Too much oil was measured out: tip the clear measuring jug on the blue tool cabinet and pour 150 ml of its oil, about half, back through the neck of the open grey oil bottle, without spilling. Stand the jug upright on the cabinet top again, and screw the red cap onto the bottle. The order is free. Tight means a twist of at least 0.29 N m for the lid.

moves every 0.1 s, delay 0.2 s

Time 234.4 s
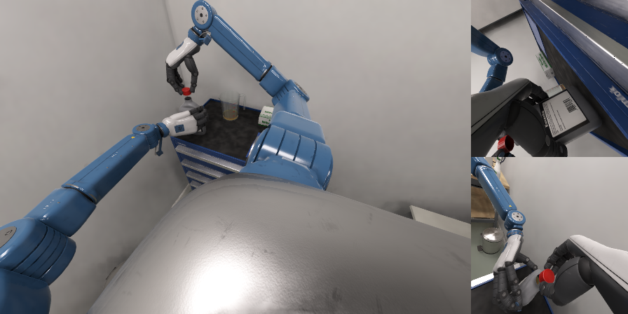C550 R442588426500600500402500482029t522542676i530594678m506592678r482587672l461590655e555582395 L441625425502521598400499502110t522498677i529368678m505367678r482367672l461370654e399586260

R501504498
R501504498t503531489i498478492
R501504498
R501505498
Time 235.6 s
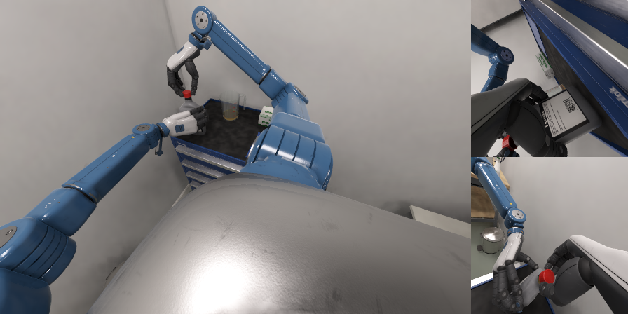C550 R442591426500600500402500482029t522541676i529593677m506591677r482587672l461590655e555584394 L441625425502521598400499502110t522498677i529367678m505367678r482367672l461370654e399586260

R501500497500507500500
R500501497500520500500
R500501497501530500500
R500500497501533500500 L501498498
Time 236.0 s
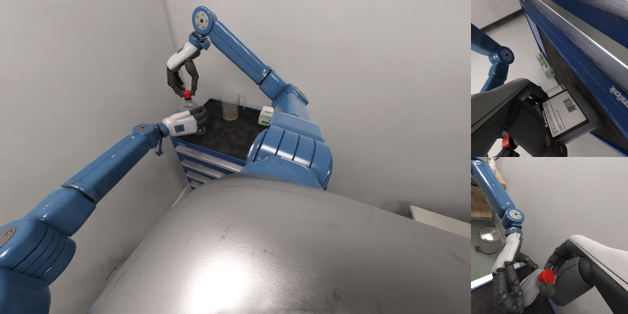C550 R442591426500600499400500494029t522541676i529593677m505591677r482587672l461590655e556587393 L441625425502521598400499502110t522498677i529367678m505367678r482367672l461370654e398586260

R499499497501534500500
R499500497501534500500
R499500497501533500500
R499501498501533500500
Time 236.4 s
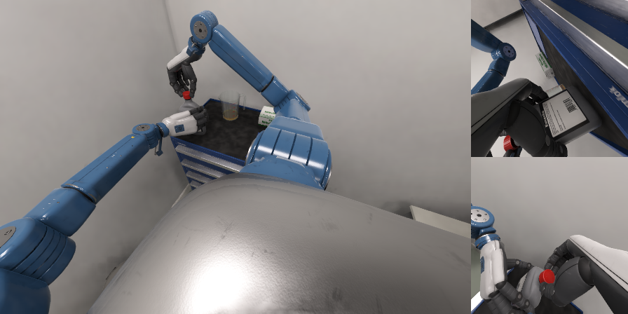C550 R442592426500600499409500542029t521541676i529593677m505591677r482587672l461590655e559590391 L441625425502521598400499502110t522498677i529367678m505367678r482367672l461370654e398586260

R499501498501534499500
R499501498501534499500 Lt500458497m501513499r501507501
R499500498502533499500
R499501498501533500500
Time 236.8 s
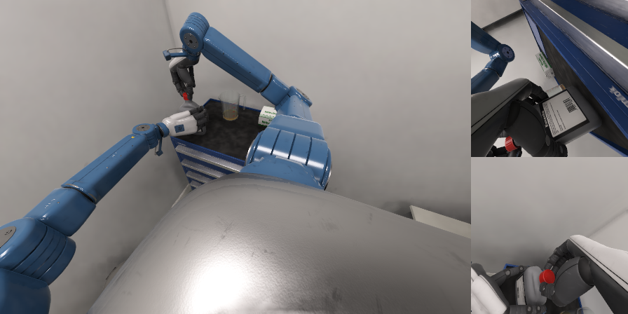C550 R441594426500600499440501580029t521541676i529592677m505591677r482587672l461590655e559584393 L441625425502521598400499502110t522498677i529367678m505367678r482367672l461370654e398586260

R504512499500534498500
R519555494497534488500 L501499498
R524572490496534484500t506536487i500482495m501489497
R531579492495539484500 Lt499459497r500506501
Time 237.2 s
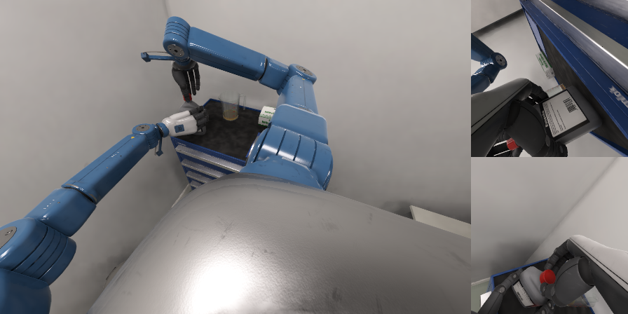C549 R443597426502600499482501598029t522541676i530592677m506590676r482587672l461590655e557564399 L442625426502521598400499503110t522497677i530367678m506366678r483366673l461370654e399587261

R534575491491543489500
R495496503500494501500 L500502502500500500500
R484476504503475503500
Lt502457498m501511500r499504500
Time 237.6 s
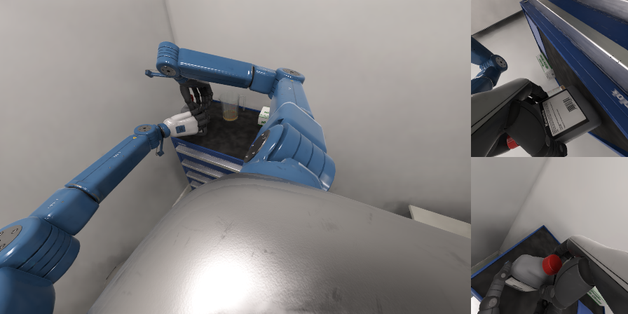C549 R450611426510599492516507598043t521536676i531605680m505596679r482588673l461590655e551567401 L441625426502521598400499502110t522499677i528367678m505368678r483368673l461370654e399587261

R498498494t508535488i499472492m500489497r500498500l500498500 L506497495
hold
Lm500510500r500504500
L507499498
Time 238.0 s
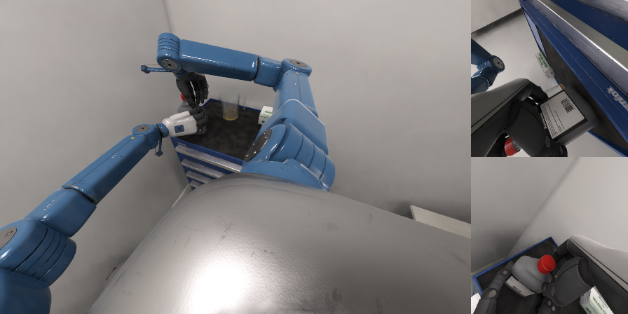C550 R447605425509600497503503600029t518544676i530598679m505589678r482586673l461589655e553563399 L441625425502521598400499502110t522500676i528368678m506369678r482370673l461370654e399587260

Rt507535487i498474492
Rt507534488
hold
R501498498500500500500 L501498498500500500500
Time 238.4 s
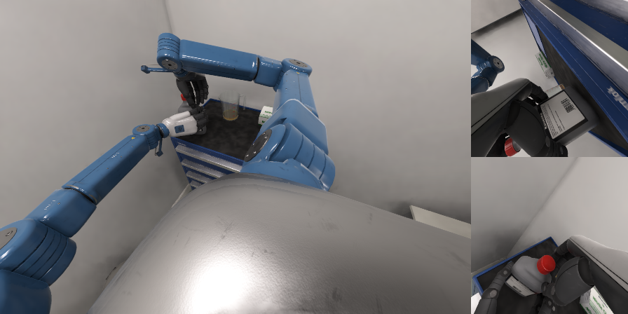C550 R447605425509600496504503600028t517544676i529598679m505589678r482586673l461588655e553563399 L441625425502521598400499502110t522501676i528369678m506370678r482371673l461370654e398587259

Lt501455498i501519501
hold
hold
R501498498500500500500 L501498498
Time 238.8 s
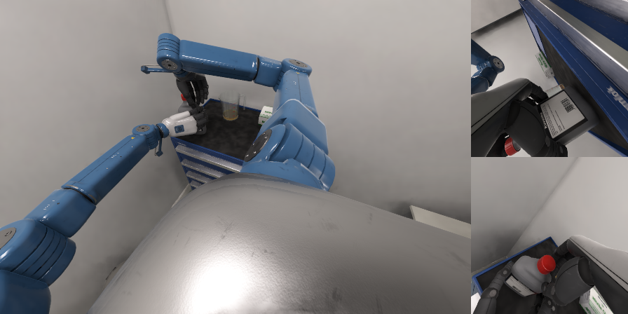C550 R447605425509600497503503600028t518544676i529598679m505589678r482586673l461588655e553563399 L441625425502521598400499502110t522499677i528368678m506369678r483370673l461370654e398587259

hold
Rt506533488i500475493m501491496
Lt500457497i500521500r501505500
Rt505528491i499478495m501492497 Lt500463499i500518501m499509500r501504500
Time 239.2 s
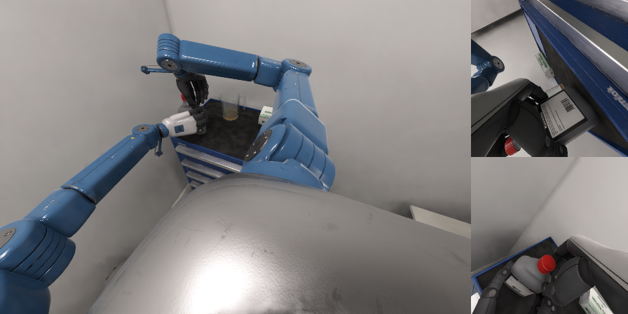C550 R447605425510599497503503600028t518544676i530598679m505588678r482586673l461588655e553563399 L441625425502521598400499502110t522499677i529368678m506369678r483370673l461370654e398587259

Rt502512497i499491498m500497499 Lt500485501i500508501m500504500r500502500
Rt499500500i499500500m500501500 Lt500501500i500500501m500500501r499500500
Rt500499500i499500500r500501500l500501500 Li500499500m500499500r499499500l500499500
Ri499500500m500502500r500502500l500502500
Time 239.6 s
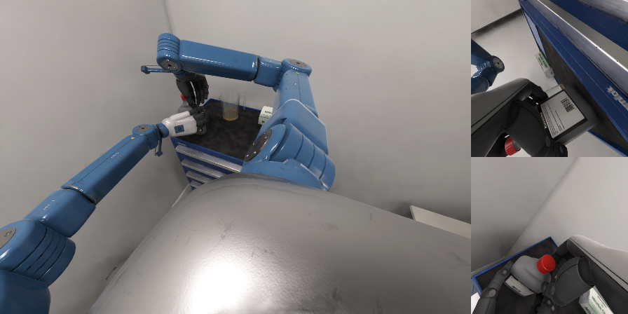C550 R447605425510599497504503600030t518543676i530600680m505588678r482586673l461588655e553563399 L441625425502521598400499502112t522501676i528367679m506368678r483370673l461370654e398587259

Rt501500499i500500499 Lt500499501i500499500m500499500r500498500l500498499
Rt501498499i500502499m500503500r500503500l500503500 Lt500501500i500498500m500498500r500497500l500496499
Rt502493500i500504499m500507500r500507500l500507500 Lt500506500i500494500m500493500r500493500l499492497
Rt503489501i500506499m500510500r500513500l500513500 Lt500507500i501493500m500491500r500492500l499489495
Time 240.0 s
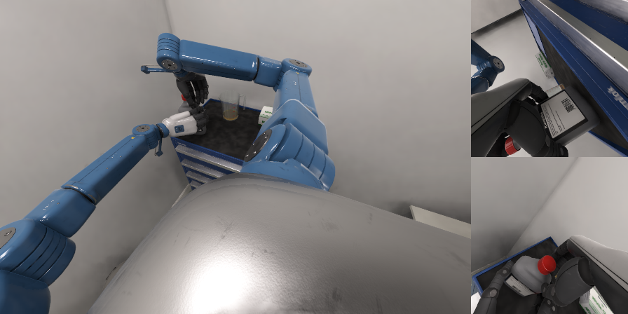C550 R447605425509600497503503600033t517541675i529601679m505591678r482588673l461591655e553563399 L441625425502521598400499502116t522502677i528365679m506366678r482367673l461370654e398587259

Rt503489501i500506499m500511500r500513500l500515500 Lm500494500r500493500
Rt502491501i500506500m501511500r500513500l500513500 Lt500501500i501499500
Ri500503500m501507500 Lt500499500i500501500m500501500
Ri501500500
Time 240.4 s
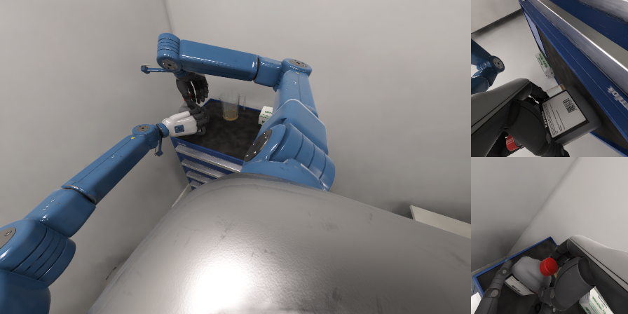C550 R447605425509600497503503600056t521529676i529609678m505604678r482603673l461607655e553563399 L441625425502521598400499502130t521509677i529358678m506358678r482358673l461362651e398587259

Ri500498500
Ri500498500
Ri500498500
hold
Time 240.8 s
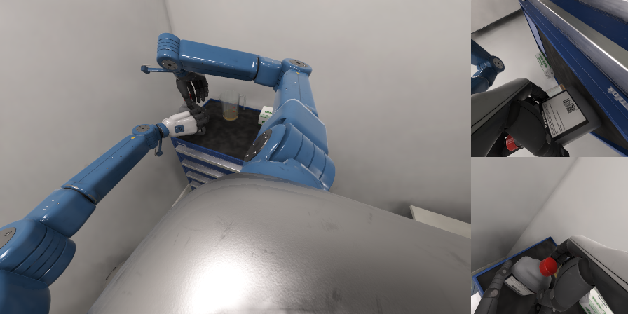C550 R447605425509600497503503600060t521526677i530608678m506607678r482608673l461610655e553563399 L441625425502521598400499502128t522508677i529359678m506359678r482358673l461362651e398587259

hold
hold
hold
hold
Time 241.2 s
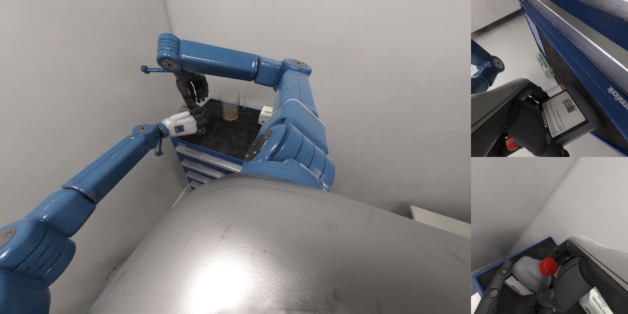C550 R447605425509600497503503600060t521526677i530607678m506607678r482608673l461610655e553563399 L441625425502521598400499502128t522508677i529359678m506359678r482358673l461362651e398587259

hold
hold
R500499498500500501500
R498498498499500502500
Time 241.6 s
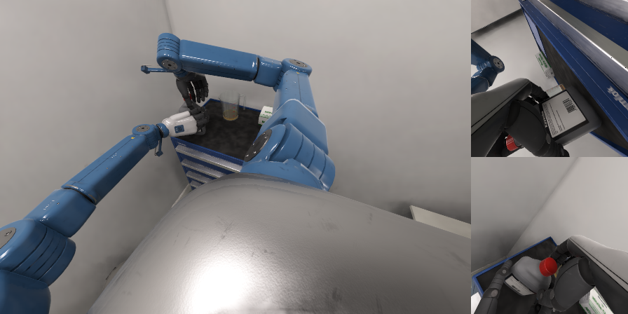C550 R447605425509600497503503600060t521526677i530607678m506607678r482608673l461610655e553563399 L441625425502521598400499502128t522508677i529359678m506359678r482358673l461362651e398587259

R498496499
R498492500500500502500
R498488500501500502500
R497484500502500503500
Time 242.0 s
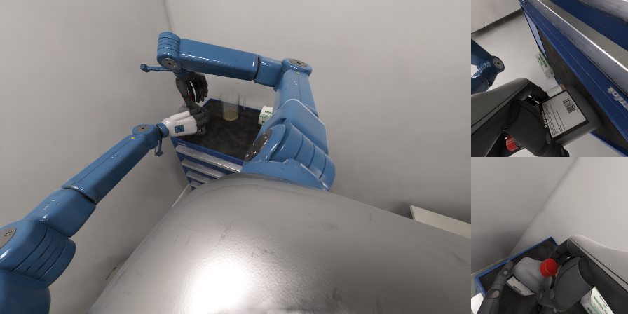C550 R446604425507600496503504600060t521526677i530607678m506607678r482608673l461610655e553563399 L441625425502521598400499502128t522508677i529359678m506359678r482358673l461362651e398587259

R496482500502500504500
R496480501502500504500
R496479501502500504500
R496479501502500504500
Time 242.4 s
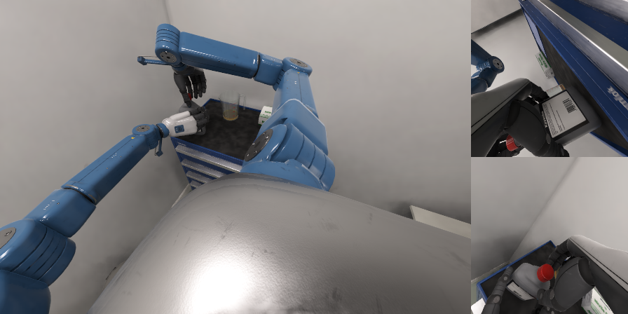C550 R444597427502600498503502600060t521526677i530607678m506607678r482608673l461610655e553563399 L441625425502521598400499502128t522508677i529359678m506359678r482358673l461362651e398587259

R496479500501500504500
R496480500501500504500
R497481500502500504500
R498483500502500504500
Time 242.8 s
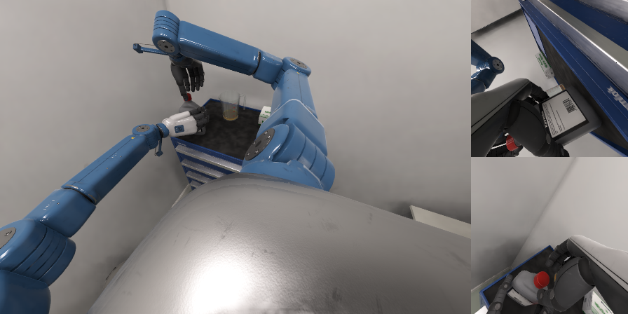C550 R442589428497600500503500600060t521526677i530607678m506607678r482608673l461610655e551563400 L441625425502521598400499502128t522508677i529359678m506359678r482358673l461362651e398587259

R499487499
R499491499501500502500
R499495499
hold
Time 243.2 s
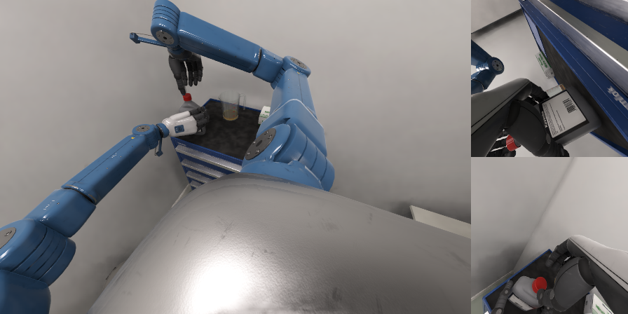C550 R441584428493600502503498600060t521526677i530607678m506607678r482608673l461610655e551563400 L441625425502521598400499502128t522508677i529359678m506359678r482358673l461362651e398587259

R501498498
hold
hold
hold
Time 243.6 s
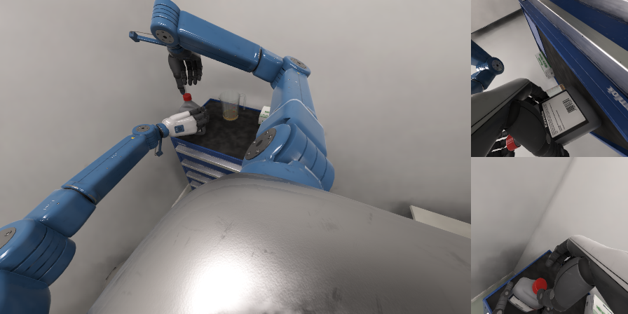C550 R441584428492600503503498600060t521526677i530607678m506607678r482608673l461610655e551562400 L441625425502521598400499502128t522508677i529359678m506359678r482358673l461362651e398587259

R500498498500496499500t500502500i500498500m500498500r500498500l500499500 Lt500497500i500501500m499502500r500502500l500504502
R500498497500491498500t500505500i500497500m500499500 Lt500494500i500505500m499505500r500505500l500506503
R501498496500487498500t500501500i500498500r500499500 Lt500491500i500508500m500508500r500508500
R501498495500484498500m500499500l500499500 Lt500490500i501510500m500510500r500510500l500504501
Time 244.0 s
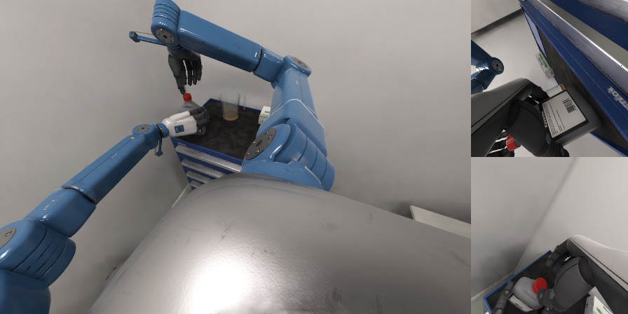C550 R441584428494600502497498600056t521528677i530605678m506606678r482606673l461610655e553561399 L441625425502521598400499502122t522505677i529361679m505361678r482360673l461366652e399587259

R501497495500482498500 Lt500490500i501510500m500511500r500510500l500502501
R500497495500481498500 Lt500493501i500501500m500500499r500499500l500498499
R500498495499481498500 Lt500476501i499506501m500501499r500501500
R499498495499480498500 Lt501460500i499514502m500505500r500503500
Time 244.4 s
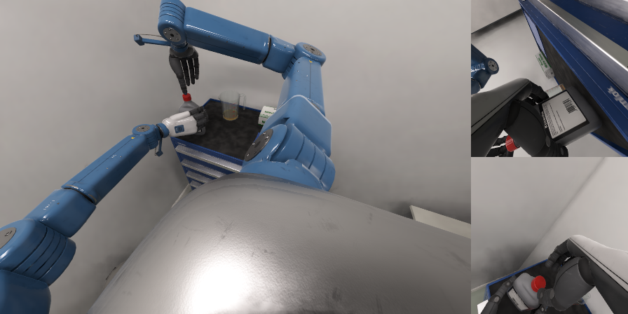C550 R441584427498600501473499596056t521527677i530605678m506605678r482606673l461609655e561548397 L441625425502521598400499502112t522502676i530369678m506368678r482369673l461369654e398587259

R500498497500479499500 Lt501459499i499519502m500510500
R501497498500477501500 Lt501459498i500523501m500514500
R502497498500475501500 Ll500502501
R502497498500472502500
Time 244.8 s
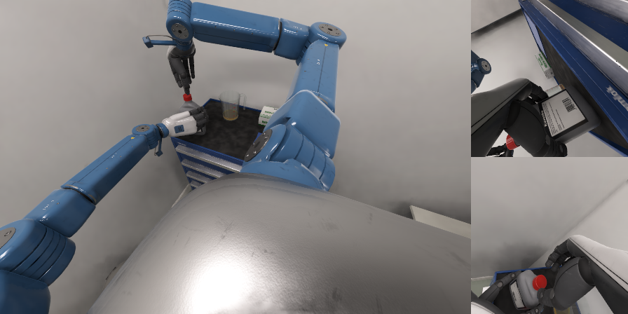C550 R441584426502600500444501583056t521527677i530605678m506605678r482606673l461609655e569534392 L441625425501521598400499502110t522497677i529366679m505366678r482366673l461367653e398587259

R502498498499470502500 Lr500506500
R502498499499468502500 L500498498
R502498499499468502500
R502498499500468502500
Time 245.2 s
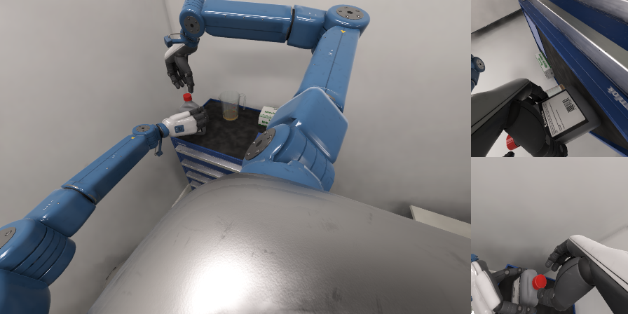C550 R441584426502600500414502552056t521527677i530605678m506605678r482606673l461609655e575528387 L441625425502521598400499502110t522498677i530367678m505366678r482366672l461369653e398587260

R501498498499468501500
R501499498499467500500
R501499498499467500500
R501499498499467500500
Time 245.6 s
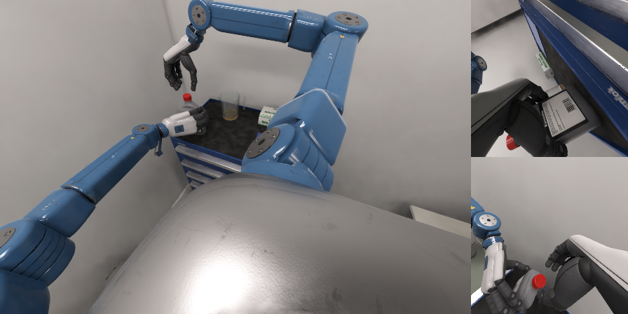C550 R441584426501600501400501507056t521527677i530605678m506605678r482606673l461609655e574534389 L441625425502521598400499502110t522497677i530367678m505366678r482366672l461369654e398587259

R501499498499466500500
R501499498499466499500
R501499498499467499500 Lr501507501
R501500498499469498500
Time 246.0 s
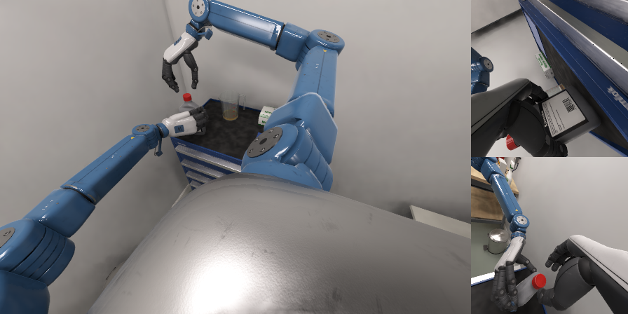C550 R441584426499600501409499460056t521527677i530605678m506605678r482606673l461609655e564546395 L441625425501521598400499502110t522497677i530367678m505366678r482366672l461369654e398587259

R501500498499471498500
R501500497500474498500
R501501497500479498500 Lr500506500
R501504497500483498500
